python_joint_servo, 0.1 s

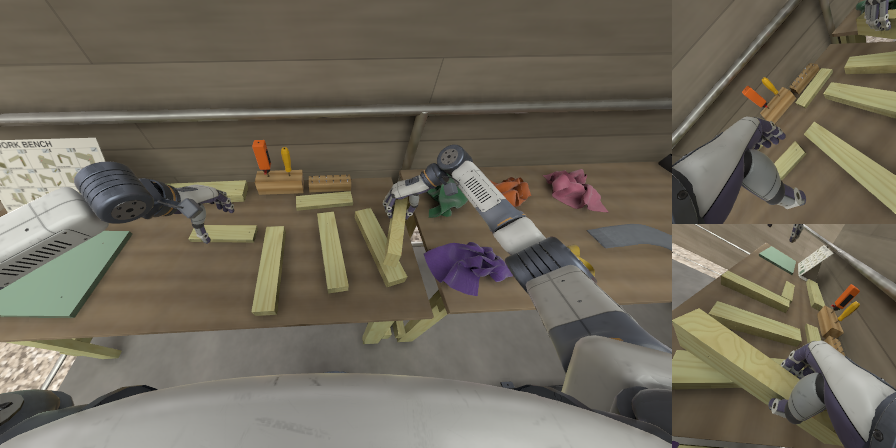R joints 52 31 -42 61 88 -84 -62, 601 -201 127, -16 6 -99, 19 98 3, 33, tips 14 20 125, 21 68 126, 4 67 125, -13 66 122, -28 64 109. L joints 38 76 -40 129 60 -65 35, 470 291 249, 0 0 -100, -97 26 0, 82, tips 15 2 124, 21 -95 126, 4 -95 126, -12 -96 122, -28 -96 106. Torso joints 740. Base. Head 0 52. Camera 126 0 684, 62 0 -79, 0 -100 0
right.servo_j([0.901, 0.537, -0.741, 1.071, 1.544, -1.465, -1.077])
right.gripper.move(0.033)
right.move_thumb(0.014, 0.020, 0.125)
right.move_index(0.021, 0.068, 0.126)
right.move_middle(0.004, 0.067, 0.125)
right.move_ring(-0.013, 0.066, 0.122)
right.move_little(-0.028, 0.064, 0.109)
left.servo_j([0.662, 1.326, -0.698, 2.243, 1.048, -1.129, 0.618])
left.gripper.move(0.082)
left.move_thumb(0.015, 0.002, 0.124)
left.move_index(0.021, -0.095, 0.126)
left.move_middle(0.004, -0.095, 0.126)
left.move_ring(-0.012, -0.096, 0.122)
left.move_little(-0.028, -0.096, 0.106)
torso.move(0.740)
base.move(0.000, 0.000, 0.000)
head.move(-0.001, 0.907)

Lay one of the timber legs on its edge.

right.servo_j([0.894, 0.559, -0.748, 1.050, 1.537, -1.486, -1.308])
right.gripper.move(0.017)
right.move_thumb(0.015, 0.048, 0.117)
right.move_index(0.020, 0.052, 0.121)
right.move_middle(0.004, 0.060, 0.123)
right.move_ring(-0.012, 0.063, 0.121)
right.move_little(-0.028, 0.062, 0.109)
left.servo_j([0.661, 1.327, -0.698, 2.244, 1.048, -1.128, 0.618])
left.move_thumb(0.015, 0.002, 0.125)
left.move_middle(0.004, -0.096, 0.126)
left.move_little(-0.028, -0.097, 0.106)
head.move(-0.003, 0.907)
